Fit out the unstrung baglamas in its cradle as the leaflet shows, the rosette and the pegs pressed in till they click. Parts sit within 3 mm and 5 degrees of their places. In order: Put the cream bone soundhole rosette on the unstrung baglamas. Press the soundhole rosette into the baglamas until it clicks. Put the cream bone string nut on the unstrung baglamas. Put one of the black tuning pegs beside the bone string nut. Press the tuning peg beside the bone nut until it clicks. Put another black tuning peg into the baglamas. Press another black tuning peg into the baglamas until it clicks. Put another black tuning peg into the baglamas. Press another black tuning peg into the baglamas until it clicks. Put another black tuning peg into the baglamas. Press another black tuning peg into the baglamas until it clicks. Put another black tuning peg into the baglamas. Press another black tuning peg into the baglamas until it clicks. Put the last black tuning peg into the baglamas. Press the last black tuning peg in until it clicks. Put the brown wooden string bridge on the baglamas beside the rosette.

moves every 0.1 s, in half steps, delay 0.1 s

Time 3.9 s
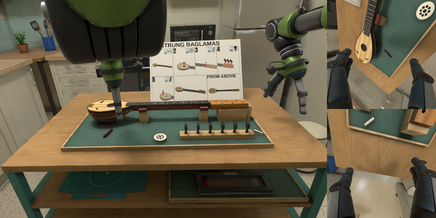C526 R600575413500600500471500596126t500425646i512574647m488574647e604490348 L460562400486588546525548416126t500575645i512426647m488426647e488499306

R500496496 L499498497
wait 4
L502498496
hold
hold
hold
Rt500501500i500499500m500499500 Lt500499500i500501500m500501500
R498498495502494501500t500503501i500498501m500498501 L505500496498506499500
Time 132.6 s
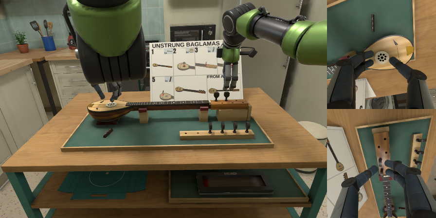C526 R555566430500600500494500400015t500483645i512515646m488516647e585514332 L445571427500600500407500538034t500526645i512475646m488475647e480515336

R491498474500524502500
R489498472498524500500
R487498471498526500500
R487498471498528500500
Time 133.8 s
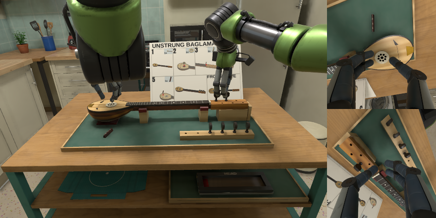C526 R548567416498600498444497417015t500483645i512515646m488516647e582516326 L445571427500600500407500538034t500526645i512475646m488475647e480515336

R480514466498540502500
R479514468500542502500
R479514468500540502500
R481516470500540500500
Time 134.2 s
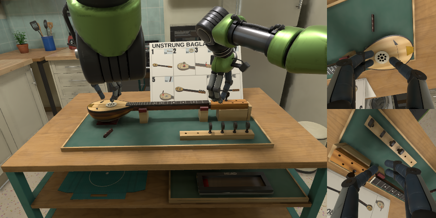C526 R544569411497600498426496432015t500483645i512515646m488516647e579515326 L445571427500600500407500538034t500526645i512475646m488475647e480515336

R481518472498540500500
R481520472498540502500
R481520472498540502500
R481520470500538502500
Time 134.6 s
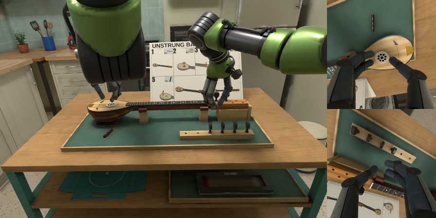C526 R541572406496600498413496452015t500483645i512515646m488516647e577515327 L445571427500600500407500538034t500526645i512475646m488475647e480515336

R485518471500536500500
R487516471500536500500
R489516472500536500500
R487516473500536500500
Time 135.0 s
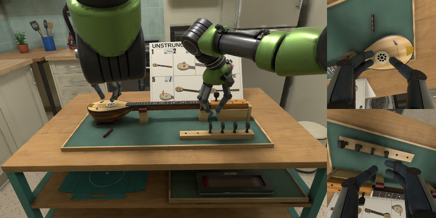C526 R538576402496600499404496472015t500483645i512515646m488516647e575514327 L445571427500600500407500538034t500526645i512475646m488475647e480515336

R488518475500534500500
R490518478498532500500
R493518480498528502500
R495518485500524502500
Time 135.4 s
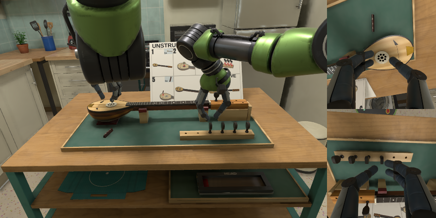C526 R535579398496600500400496491015t500483645i512515646m488516647e573513328 L445571427500600500407500538034t500526645i512475646m488475647e480515336

R498518489500516500500
R499518494500510500500
R499518496500506500500
R501516496
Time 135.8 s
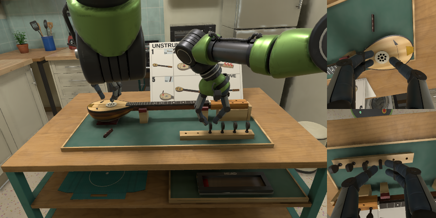C526 R535582397496600500400496501015t500483645i512515646m488516647e572512329 L445571427500600500407500538034t500526645i512475646m488475647e480515336

R501512496
hold
hold
hold
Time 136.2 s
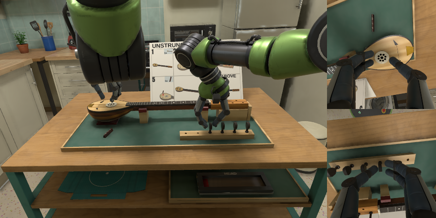C526 R534584396495600500400495502015t500483645i512515646m488516647e572512329 L445571427500600500407500538034t500526645i512475646m488475647e480515336

hold
R505502497
R507506497
R509510498
R507510497
hold
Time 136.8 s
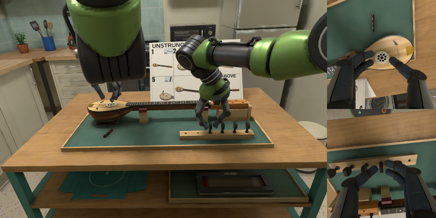C526 R535586396495600500400495502015t500483645i512515646m488516647e572512329 L445571427500600500407500538034t500526645i512475646m488475647e480515336

hold
hold
hold
R504498499
Rt500502500i500498500m500497500
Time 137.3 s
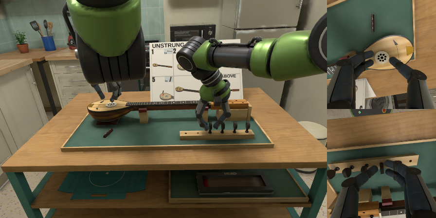C526 R535586396495600500400495502015t500483645i512515646m488516647e572512329 L445571427500600500407500538034t500526645i512475646m488475647e480515336

Rt500503499m500497499
Rt500502500i500498500m500498500
R502500498t500502499i500498499m500498499
Rt500502500i500497500m500498500
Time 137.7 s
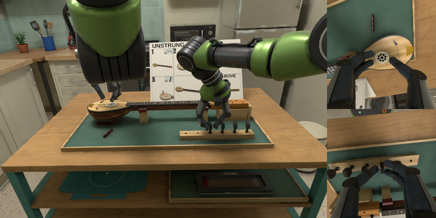C526 R536586396495600500400495502011t500486645i512514646m488513646e572512329 L445571427500600500407500538034t500526645i512475646m488475647e480515336

Rt500501500i500499500m500499500
Rt500504499i500497499m500497499
Rt500499500i500500501m500501500
Rt500502499i500498499m500498499
